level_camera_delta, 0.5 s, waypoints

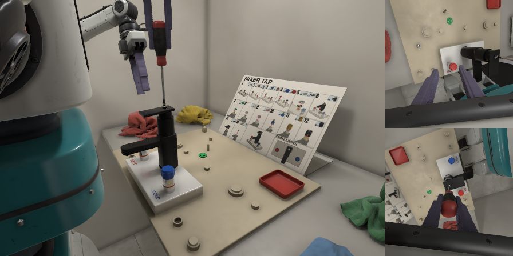R -78 -13 535, -1 100 1, -100 0 -10, 29. L -168 122 678, 18 94 -29, 49 -34 -80, 50. Base. Camera 382, -1 36 93, 100 2 0

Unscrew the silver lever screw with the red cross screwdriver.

R500504499500439499472 L501500500500500500500 B500500500
